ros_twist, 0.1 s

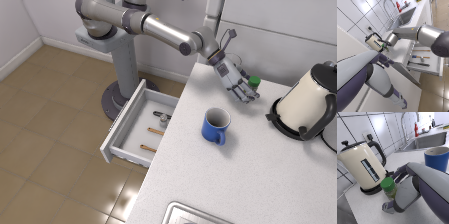R 883 -294 354, 71 41 -58, 50 -86 0, 73, tips 16 6 137, 27 96 138, 5 96 138, -16 97 134. L 455 -92 507, 0 0 -100, -86 52 0, 106, tips 17 12 136, 28 -115 137, 5 -116 138, -18 -116 134. Camera 881 -903 917, -28 51 -81, 86 51 3

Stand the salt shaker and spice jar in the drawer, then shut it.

right_twist: {linear: {x: 0.001, y: 0.001, z: -0.013}, angular: {x: 0.00, y: 0.00, z: 0.00}}
right_gripper: {position: 0.069}
right_thumb: {thumb_x: 0.000, thumb_y: 0.044, thumb_z: 0.000}
right_index: {index_x: 0.002, index_y: -0.042, index_z: 0.000}
right_middle: {middle_x: 0.000, middle_y: -0.032, middle_z: 0.000}
right_ring: {ring_x: -0.002, ring_y: -0.022, ring_z: 0.000}
left_twist: {linear: {x: 0.000, y: 0.000, z: 0.000}, angular: {x: 0.00, y: 0.00, z: 0.00}}
left_gripper: {position: 0.106}
left_thumb: {thumb_x: 0.000, thumb_y: 0.000, thumb_z: 0.000}
left_index: {index_x: 0.000, index_y: 0.000, index_z: 0.000}
left_middle: {middle_x: 0.000, middle_y: 0.000, middle_z: 0.000}
left_ring: {ring_x: 0.000, ring_y: 0.000, ring_z: 0.000}
